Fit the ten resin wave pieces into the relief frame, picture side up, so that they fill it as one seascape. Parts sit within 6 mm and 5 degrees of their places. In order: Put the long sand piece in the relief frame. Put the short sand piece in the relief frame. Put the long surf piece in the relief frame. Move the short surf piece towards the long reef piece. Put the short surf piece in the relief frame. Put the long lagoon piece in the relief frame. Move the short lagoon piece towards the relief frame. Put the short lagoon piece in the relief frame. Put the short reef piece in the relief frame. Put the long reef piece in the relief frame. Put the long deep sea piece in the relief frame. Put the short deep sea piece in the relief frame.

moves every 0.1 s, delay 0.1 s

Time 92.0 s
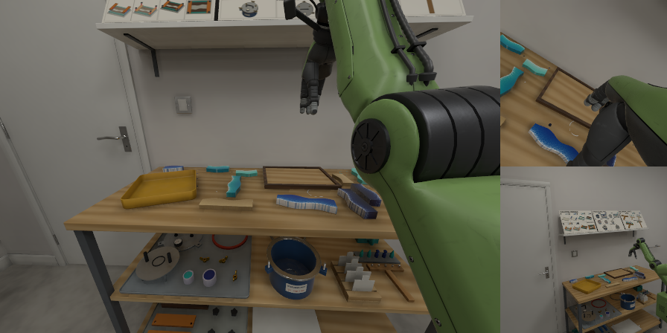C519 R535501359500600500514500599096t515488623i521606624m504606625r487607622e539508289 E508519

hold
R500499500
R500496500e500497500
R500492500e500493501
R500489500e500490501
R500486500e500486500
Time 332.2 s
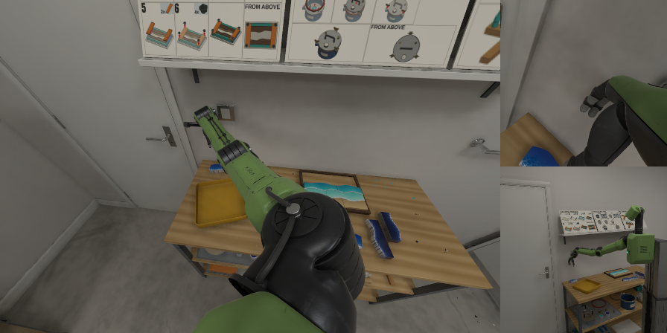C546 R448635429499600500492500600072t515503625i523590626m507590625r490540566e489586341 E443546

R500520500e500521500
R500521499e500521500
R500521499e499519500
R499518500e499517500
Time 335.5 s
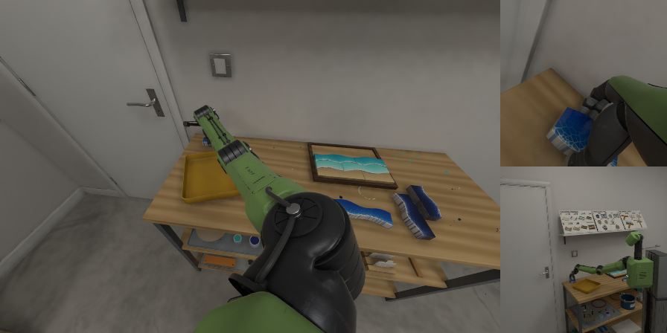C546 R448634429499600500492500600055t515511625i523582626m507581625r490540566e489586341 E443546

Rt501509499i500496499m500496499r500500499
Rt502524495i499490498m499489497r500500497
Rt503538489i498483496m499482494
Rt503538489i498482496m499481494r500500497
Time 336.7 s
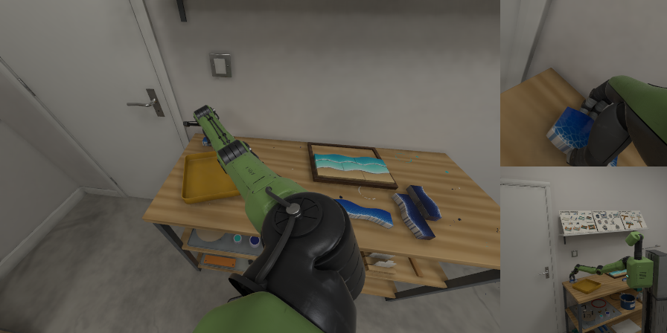C546 R448634429499600500492500600048t515515624i524578625m506578625r490541558e489586341 E443546

Rt503535490
Ri499482497m500481495r500501499
hold
R500496500
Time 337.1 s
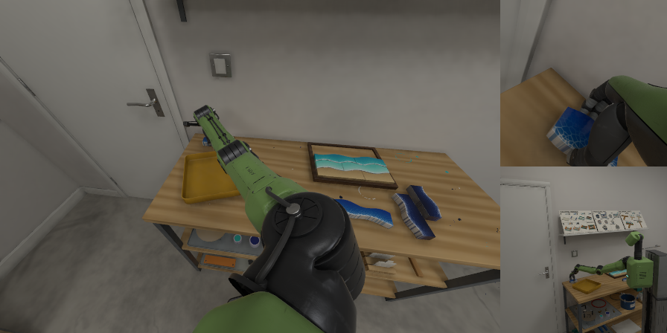C546 R447634429499600500492500600048t515515624i523578625m506578625r490543556e489586341 E443546

R500489500e500490500
R500480500t502534491e499480500
R500472500500500500500e499473500
R500470499e500475501
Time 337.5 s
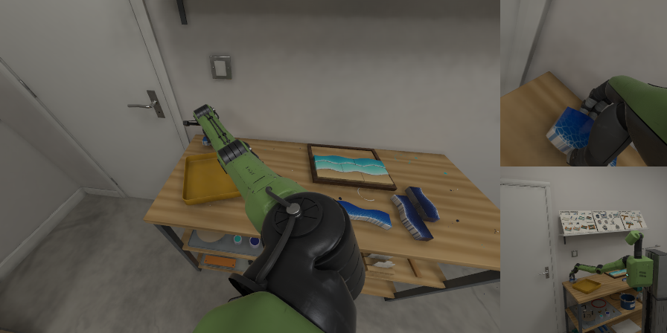C546 R448634429499600500492500600048t515515624i524578625m507578625r490543556e489586341 E443546

R500472499t502533492i498483497m499482495e500477501
R500476500e500477500
R500481500e500478500
R500488499e500483500
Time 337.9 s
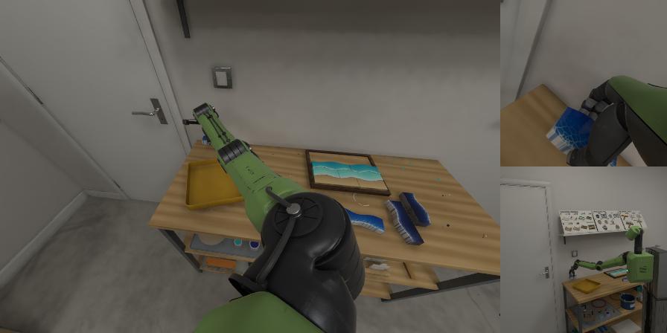C546 R448632429499600500492500600048t515514624i524578625m506578625r490543556e489586341 E443546

hold
hold
hold
hold
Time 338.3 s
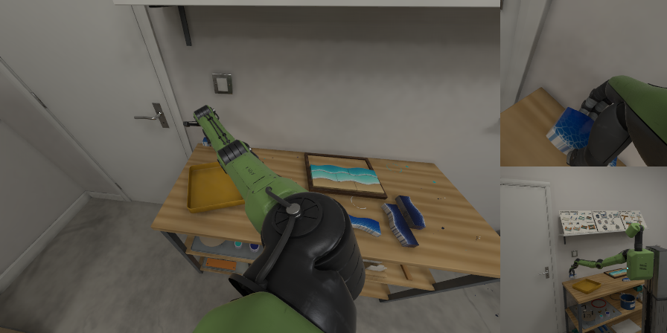C546 R448635429499600500492500600048t515514624i524578625m506578625r490543556e489586341 E443546

R499498499
R493499494499499500500
R486502488497498499500
R477502480495496499500
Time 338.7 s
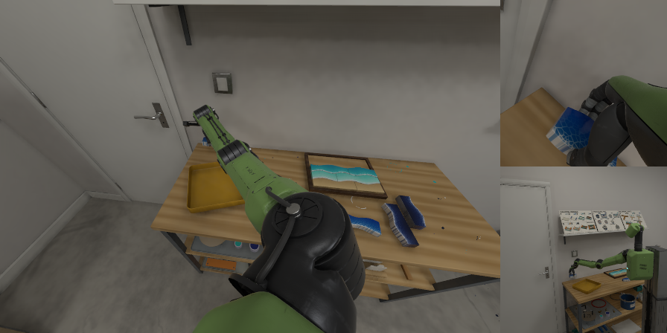C546 R447634428499600499492501600048t515514624i524578625m506578625r490543556e488586341 E443546

R472501474494495499500
R467498470494494499500
R468497469494494499500
R467496468494494499500
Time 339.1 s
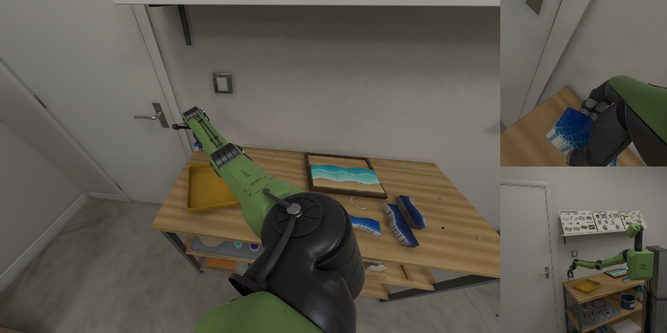C546 R436635418500600491485508599048t515514624i524578625m506578625r490543556e483587338 E443546

R468496467493493499500
R471495469494494499500
R475495472495495499500
R482497478496496499500
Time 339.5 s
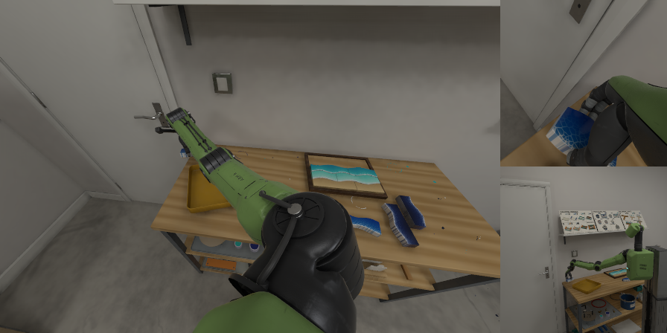C546 R423634405503599483477517596048t515514624i524578625m506578625r490543556e476588334 E443546

R488498485
R494499493499499500500
hold
R499499499
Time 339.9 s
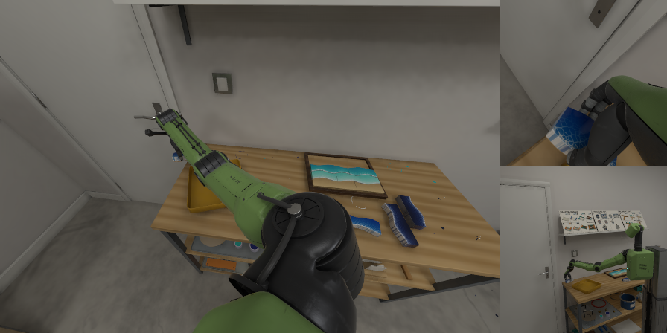C546 R418633398504598480473521594048t515514624i524578625m506578625r490543556e474589331 E443546

hold
hold
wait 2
R501499500
hold
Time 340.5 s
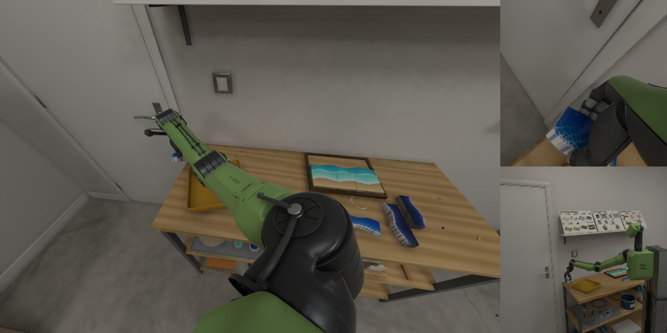C546 R418633398504598480473521594048t515514624i524578625m506578625r490543556e473589331 E443546

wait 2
B500500504
B500500514
B500500531
R498499498500499500500t503534491m500482494 B500500547
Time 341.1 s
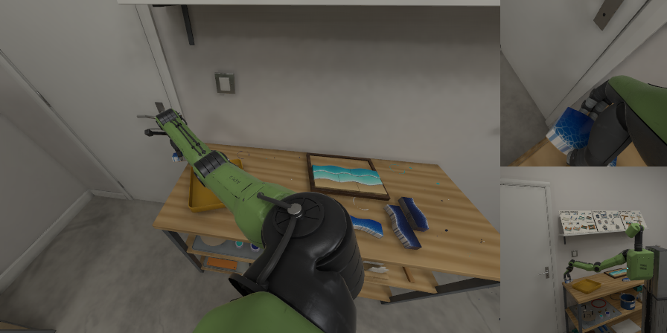C546 R418633398504598479473521594048t515514624i524578625m506578625r490543556e474589332 E443546

B500500560
R498499498 B500500569
B500500574
R500499499t503535491i498483497m499481494 B500500575
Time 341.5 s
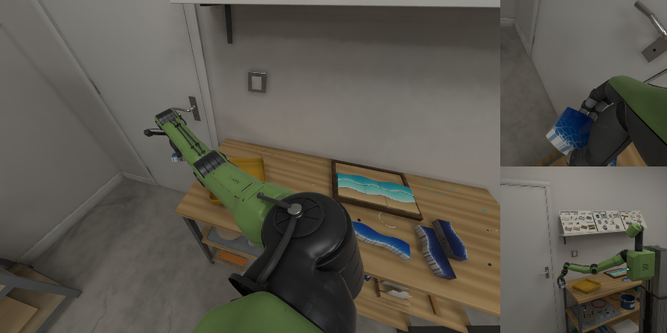C546 R417633398504598479472521594048t515514624i524578625m507578625r490543556e476589332 E443546

B500500573
B500500566
B500500555
R501499500 B500500541
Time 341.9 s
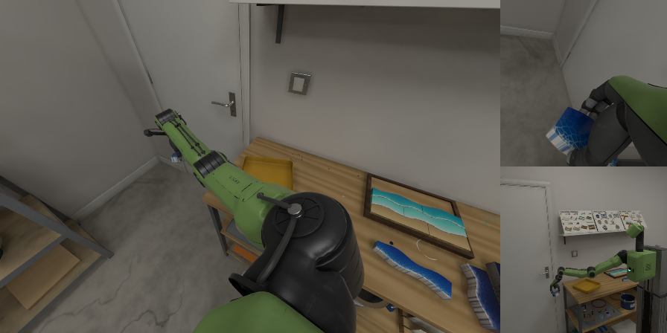C546 R418633398505598480472521594048t515514624i523578625m506578625r490543556e476589332 E443546

R502499501 B500500526
B499500510
R502499501 B494500501
B485500498
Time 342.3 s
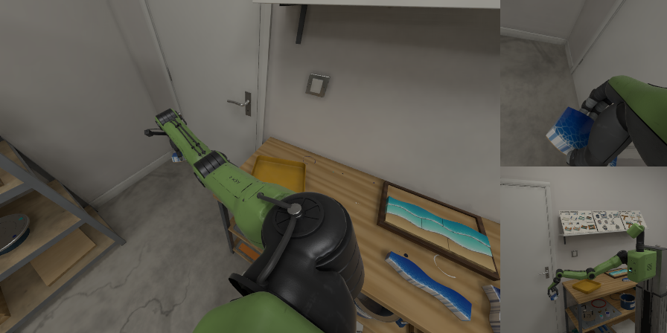C546 R418633398505598480473521594048t515514624i523578625m506578625r490543556e474589331 E443546

B475500499
B466500500
B457500500
B449500500
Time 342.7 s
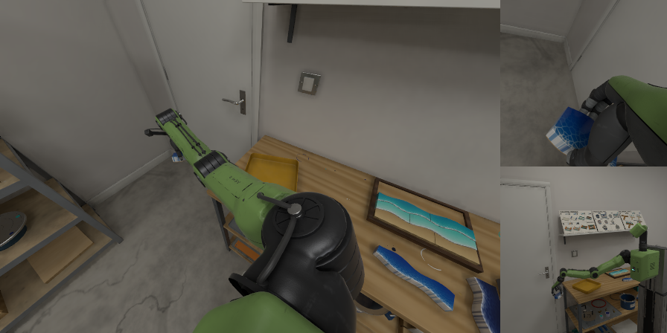C546 R418633398505598480473521594048t515514624i523578625m506578625r490543556e472589332 E443546

B442500500
B436500500
B432500500
R501499499500500500500 B428500500
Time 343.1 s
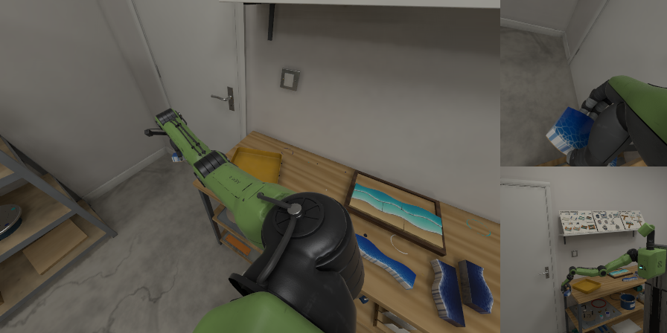C546 R418633398505598480473521594048t515514624i523578625m506578625r490543556e471589333 E443546

B426500500
B426500500
B427500500
B428500501
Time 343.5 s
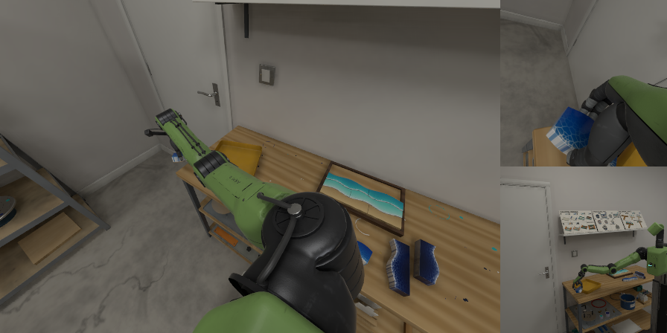C546 R418633398505598480473521594048t515514624i523578625m506578625r490543556e470589334 E443546

B431500501
B437500500
B443500500
B450500500
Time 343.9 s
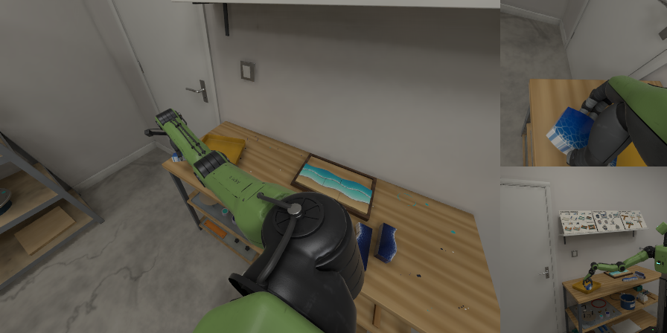C546 R418632398505598480473521594048t515514624i523578625m506578625r490543556e470589333 E443546

B457500500
B466500500
B475500500
B485500500
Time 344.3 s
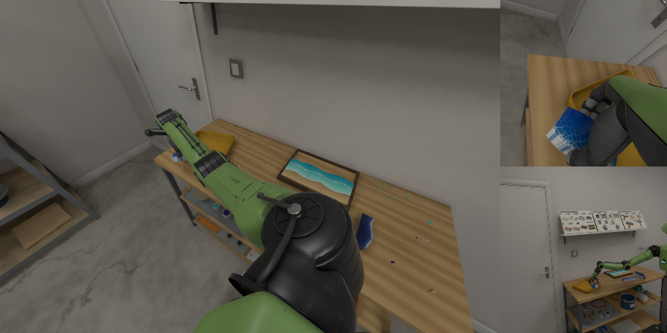C546 R418633398505598480473521594048t515514624i523578625m506578625r490543556e472589332 E443546

B494500499
B499500493
B501500481
R501499501 B501500468
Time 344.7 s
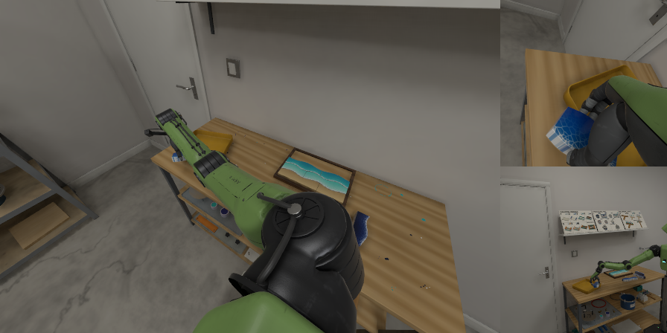C546 R418633398505598480473521594048t515514624i523578625m506578625r490543556e473589331 E443546

B500500456
R502499501 B500500446
R501500500500501500500 B500500436
R501499500 B500500429
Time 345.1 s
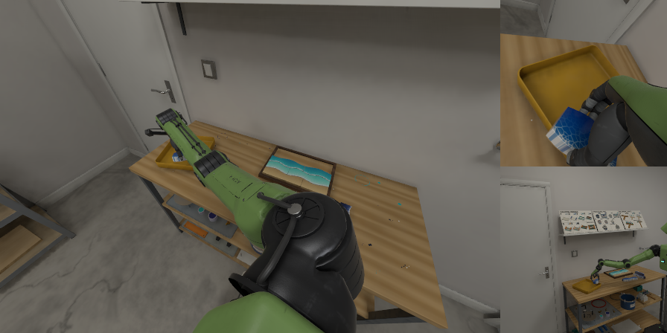C546 R418633398505598480473521594048t515514624i523578625m506578625r490543556e471589331 E443546

R501499500 B500500423
Rt502535491 B500500419
R501499500 B500500417
B500500416
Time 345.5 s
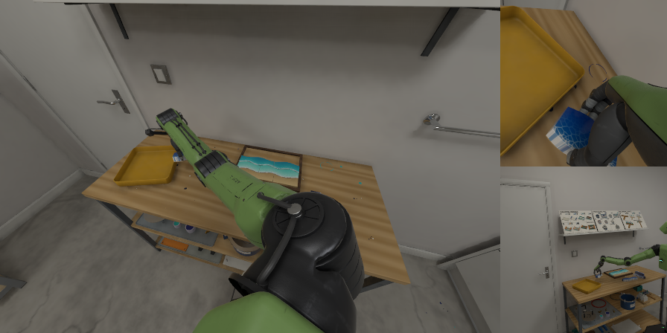C546 R419633398505598479473521594048t515514624i523578625m506577625r490543556e470589330 E443546

B500500419
B500500423
B500500427
R500499499 B500500434
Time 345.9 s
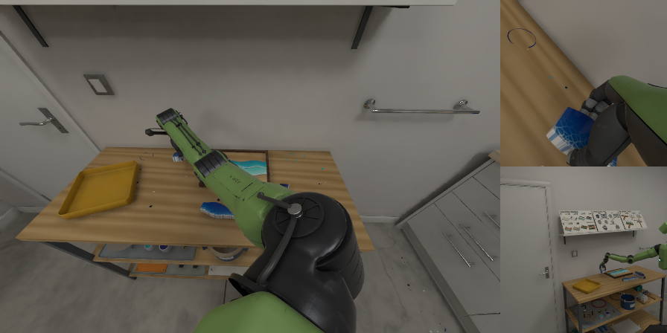C546 R419633398505598479473521594048t515515624i523578625m506577625r490543556e471589331 E443546

B500500444
B500500455
R499499498 B500500465
B500500477
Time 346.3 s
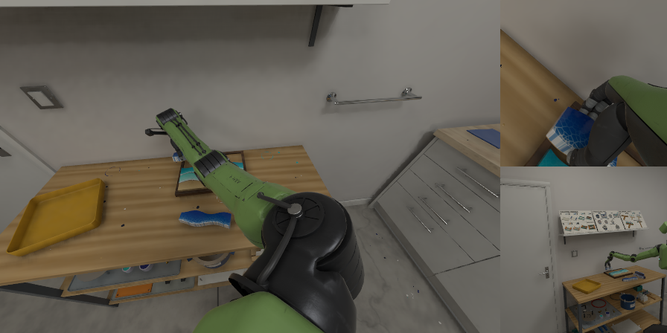C546 R418633398504598479473521594048t515515624i523578625m506577625r490543556e472589331 E443546

R499500499
R499500499
hold
hold
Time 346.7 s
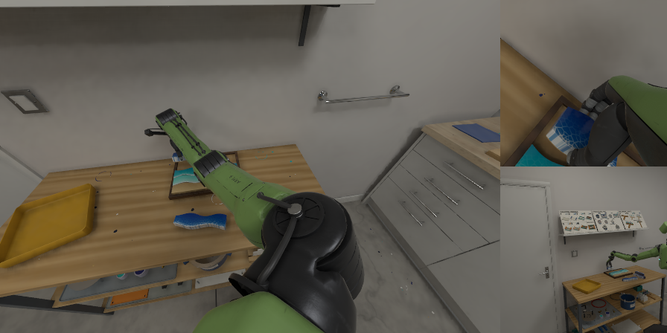C546 R418633398504598479473521594048t515515624i523578625m506577625r490543556e473589331 E443546

hold
hold
R500499500500500500500
hold
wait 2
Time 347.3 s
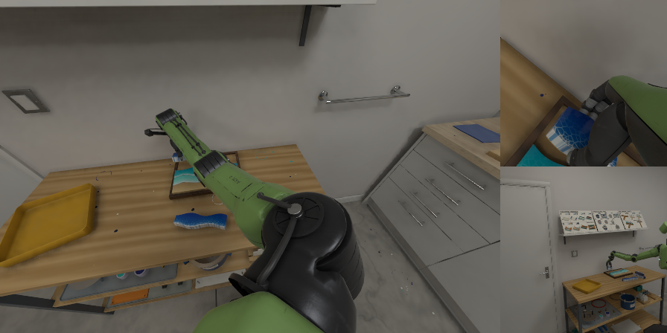C546 R418633398504598479473521594048t515515624i523578625m506577625r490543556e473589331 E443546

hold
R500503498
R500507497
R500509498
R500508499
R500509498
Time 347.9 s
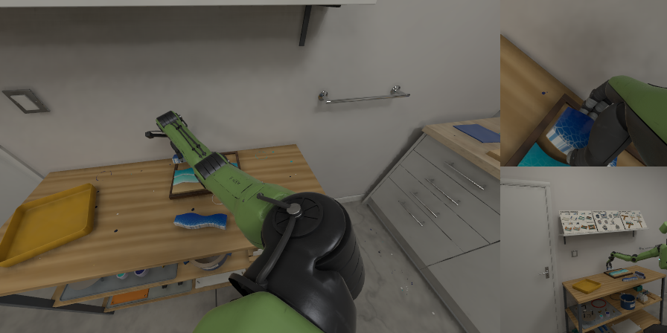C546 R418635397504598479473521594048t515515624i523578625m506577625r490543556e474590331 E443546

R501509497
R501509498
R500509498
R499509498
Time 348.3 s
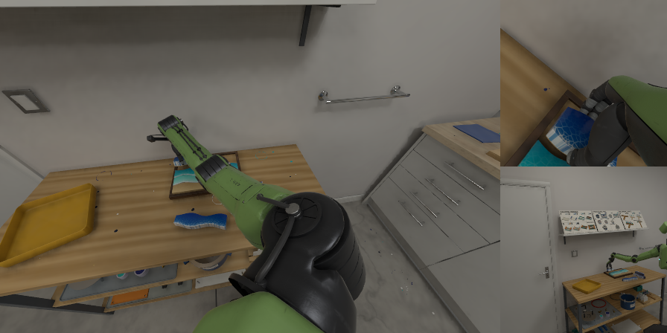C546 R418639397505598479473521594048t515515624i523578625m506577625r490543556e474592330 E443546

R499508498
R500505499
hold
hold
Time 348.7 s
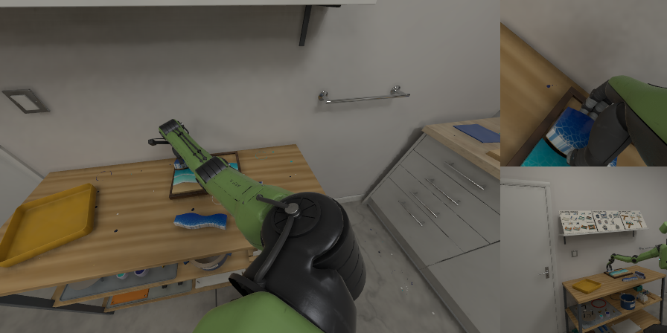C546 R418643396504598479473521594048t515515624i523578625m506577625r490543556e474593330 E443546

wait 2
R500500501
R500501501
R501502501
R501501501
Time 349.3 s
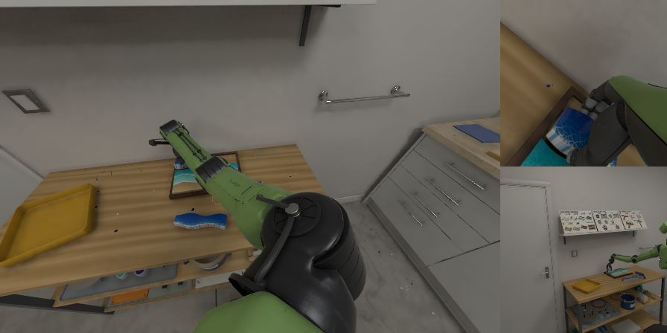C546 R418643396504598479473521594048t515515624i523578625m506577625r490543556e474592330 E443546

R500501501
R499501501
R499502500499499500500
R500503500
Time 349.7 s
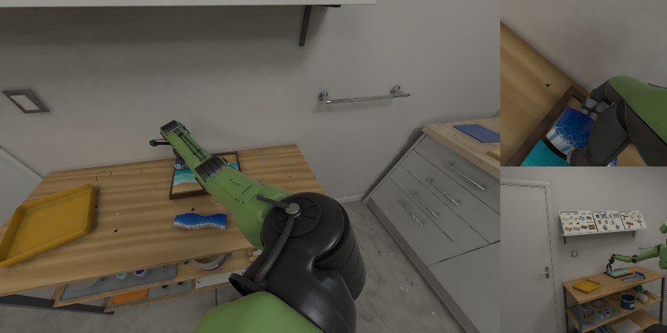C546 R418644397504598479473521594048t515515624i523578625m506577625r490543556e474592330 E443546

R500503499500500500500
R501504499
hold
R500501500
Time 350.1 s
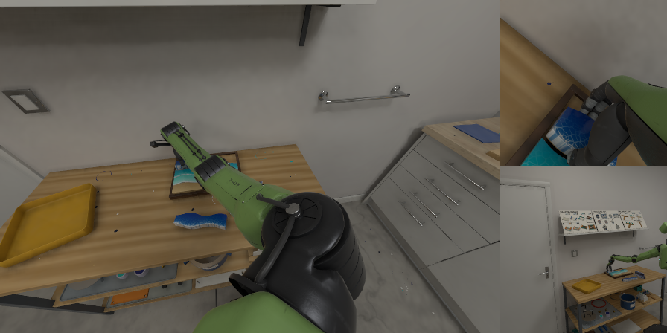C546 R418646397505598479473522594048t515515624i523578625m506577625r490543556e473592330 E443546

R500501501
R500501501
hold
R501501500
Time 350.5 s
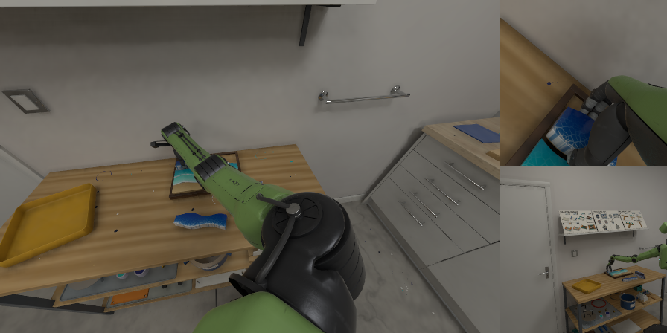C546 R418646397504598479473522594048t515515624i523578625m506577625r490543556e473591330 E443546

R501501499
R500502499t501534491m501481493
R499501500
R500501500499500500500
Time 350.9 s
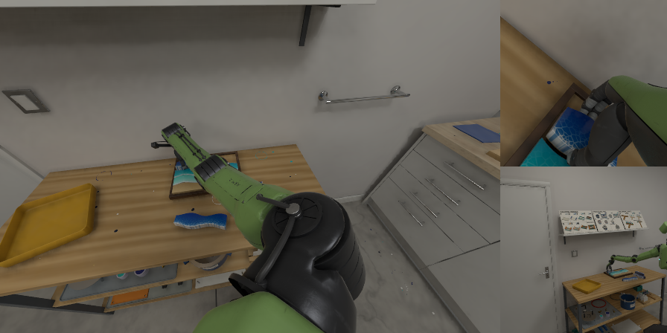C546 R418647397504598479473522594048t514514624i523577625m507577625r490543556e473591330 E443546

R500501500
hold
R500500500t503534491i498484497m499482494
hold
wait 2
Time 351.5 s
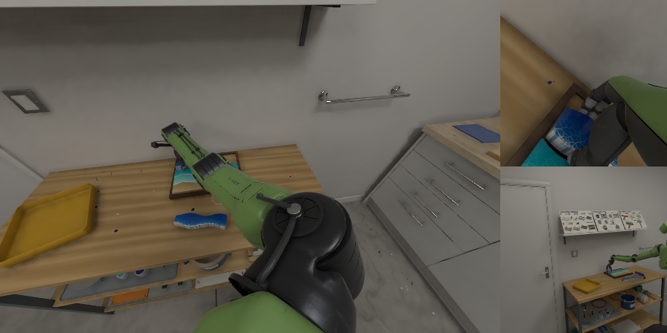C546 R418647397505597478473523594048t513514624i524577625m508577625r490543556e473590330 E443546

Rt504534491
hold
R501500500t504529494i498487498m499484495
Rt501513498i499494499m500493498
Rt500499500i500501500m500501500
Rt499498500i500502500m500502500
Rt499498500i500503500m500503500
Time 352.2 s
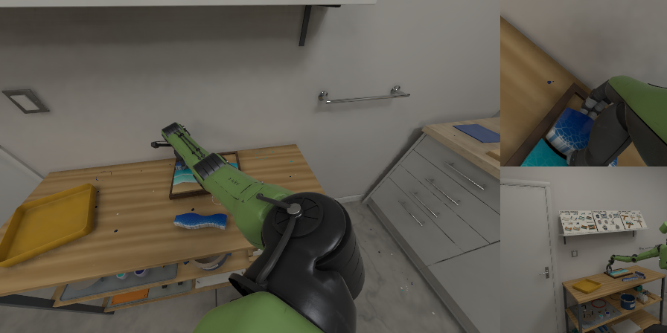C546 R418647397505597478473522594050t514513624i524578625m508578625r490543556e473590330 E443546

Rt500497500i500504500m500504500
Rt501497500i500504500m500504500r500499504
Rt501499500i500501500m499501500r500499505
Rt501501500r500499505
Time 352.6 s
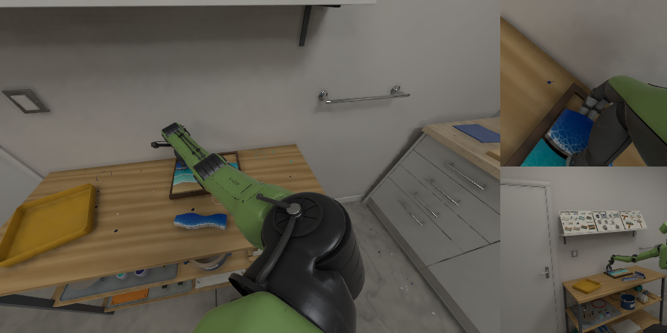C546 R418647397505597478473522594058t514509624i524582626m508583625r490543557e473590330 E443546

R500500499t501502500r500499505
Rr500499505
Rr500499504
Rt500501500
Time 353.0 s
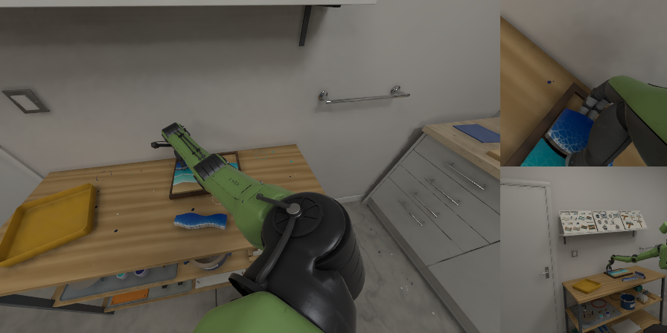C546 R418647397505597478473522594057t515510624i524582626m507582625r490541564e473590330 E443546

hold
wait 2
R500499498
hold
R500500497501500500500
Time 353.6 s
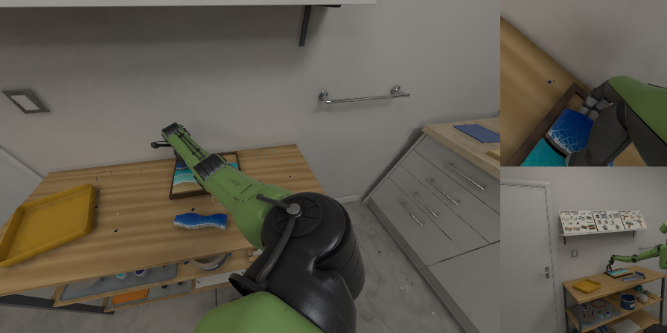C546 R418647397505597478473522594056t515511624i524582626m507582625r490540566e473591330 E443546

hold
R500500497
hold
R500500497
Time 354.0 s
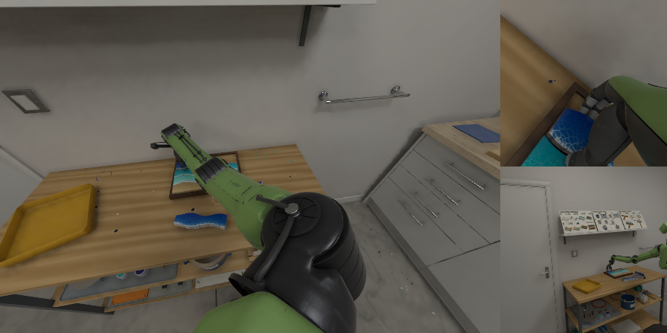C546 R418647396504598479473521594056t515511624i524582626m507582625r490540566e474593329 E443546

R500500497
hold
R500500498
hold
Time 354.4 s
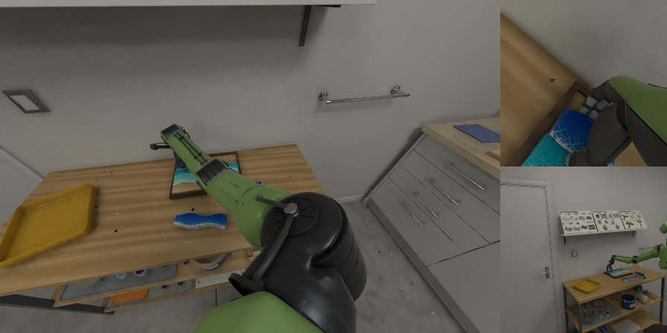C546 R418647395505598479473522594056t515511624i524582626m507582625r490540566e474594329 E443546

R500501498
R500501498
R499500498
R499500501
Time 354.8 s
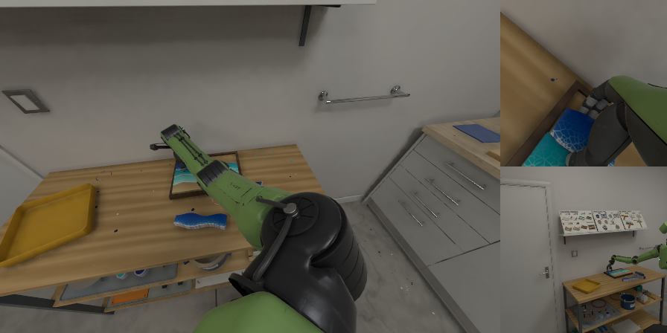C546 R418647394505598479473521594056t515511624i524582626m507583625r490540566e475595328 E443546

R499499502
R500496502
R500493502
R500493502
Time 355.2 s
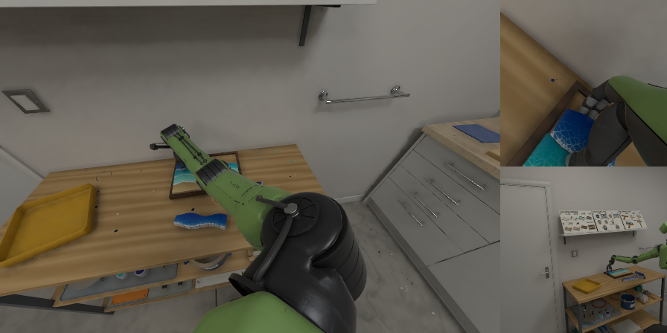C546 R418647395505598479473522594056t515511624i524582626m506583625r490540566e474594329 E443546

hold
hold
hold
R500499500
R500494500e500494500
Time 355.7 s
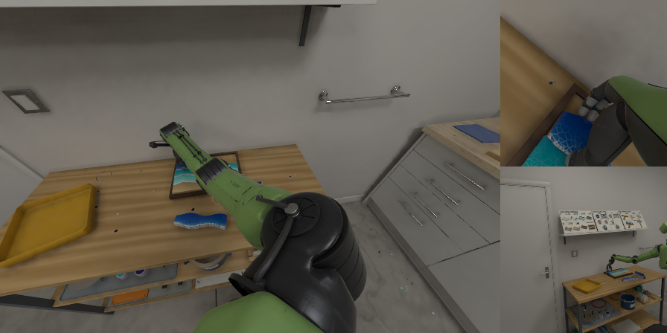C546 R418645395505598479473521594056t515511624i524582626m507582625r490540566e474594329 E443546

R500485500e500486500
R500477499e500480500
R500474499e500478500
R500475499e500478500
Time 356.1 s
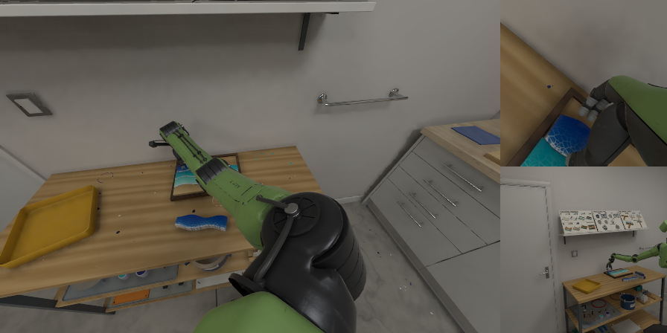C546 R418644395505598479473521594056t515511624i524582626m507582625r490540566e474593329 E443546

R500479500e500478500
R500487500e500482500
hold
hold
